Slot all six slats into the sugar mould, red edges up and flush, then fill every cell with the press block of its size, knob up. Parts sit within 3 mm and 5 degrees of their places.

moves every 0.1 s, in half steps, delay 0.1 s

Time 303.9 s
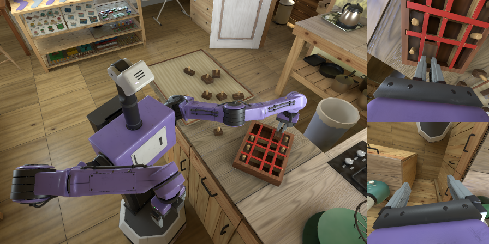C549 R487686317499600501565500576094e404634316 L629740441502600499411502545014e552674413

hold
hold
hold
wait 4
L498502501
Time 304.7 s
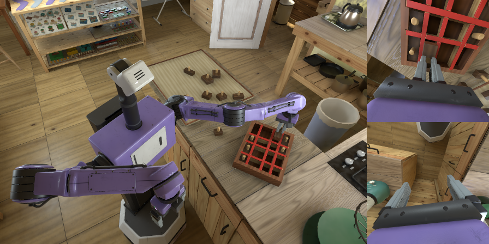C549 R486686317499600501565500576094e404634316 L629741441502600499411502545014e552675413

L498504501
L497508500
L496512498
L496514498
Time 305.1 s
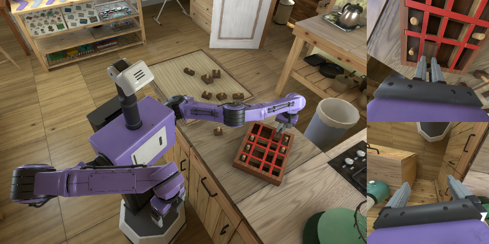C549 R486686317499600501565500576094e404634316 L629741441502600499411502545014e552675413

L497514500
L499514498
L500514500
L500512500
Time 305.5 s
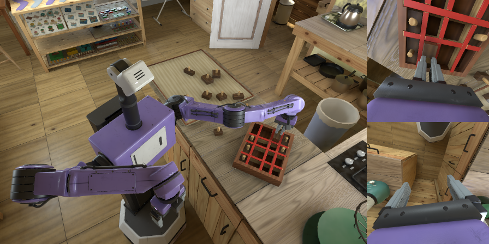C549 R486686317499600501565500576094e404634316 L628744441502600499411502545014e552676412

L498508501
L500504500
hold
L500500500
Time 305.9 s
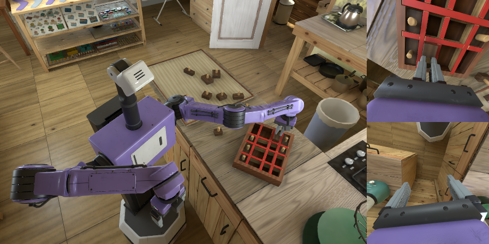C549 R486686317499600501565500576094e404634316 L628746441502600499411502545014e552677412

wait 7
L500502500
L500508500
L498514501
L498518501
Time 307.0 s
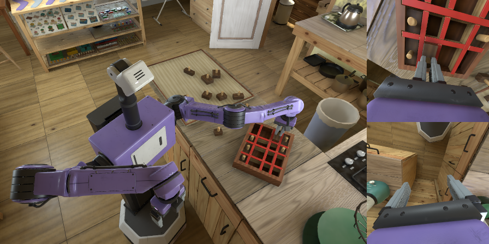C549 R486686317499600501565500576094e404634316 L628746441502600499411502545014e553677412

L498518501
L500518500e502516496
L500520500
L500520500
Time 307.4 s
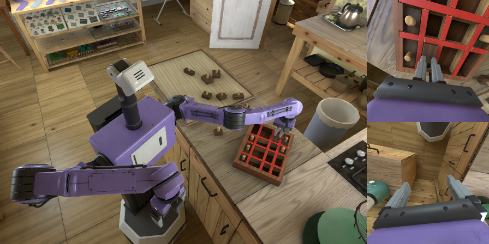C549 R486686317499600501565500576094e404634316 L628750441502600499411502545014e553678412

L500516500
L500512500
hold
hold
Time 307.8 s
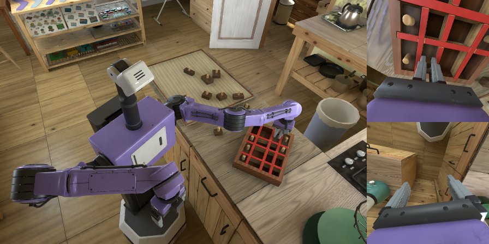C549 R486686317499600501565500576094e404634316 L628753441502600499411502545014e553681411

hold
L500500500500500500520
hold
hold
hold
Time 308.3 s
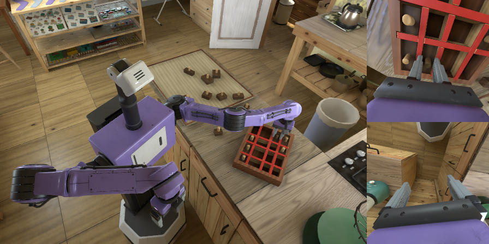C549 R486686317499600501565500576094e404634316 L628753441502600499411502545034e553681411

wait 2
L498478501
L496454505
L482428516500504500500
L463422531500506500500e477452489
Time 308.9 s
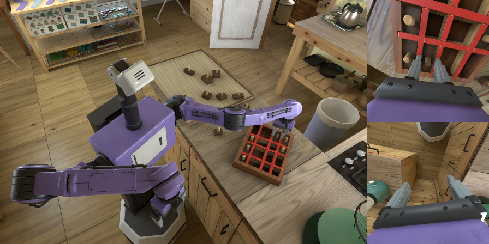C549 R486686317499600501565500576094e404634316 L628751441502600499411502545034e553679412

L434440552500510500500e472458478
L414470569500512500500e470470472
L401492578500514500500e470476472
L398500580501514502500e478482479
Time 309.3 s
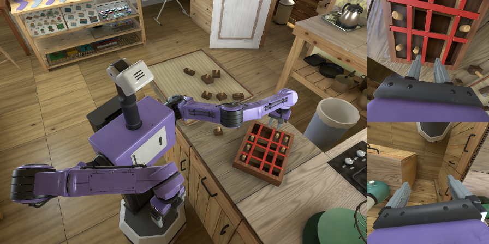C549 R486686317499600501565500576094e404634316 L619739449503600498413503550034e548671409

L396502581501514502500e484486487
L397500583501514502500e489486495
L397498583501514502500e494490499
L398498580500516503500e501494504
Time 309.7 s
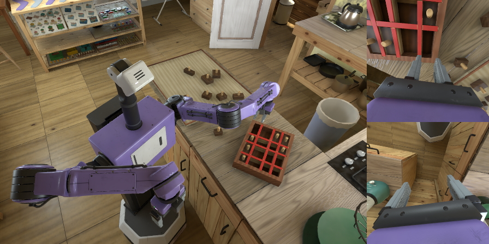C549 R486686317499600501565500576094e404634316 L602739463503600498418503557034e545668406

L398500580501516502500
L398500580501516502500
L398500580501514502500e513496522
L395498580501514502500e518498529
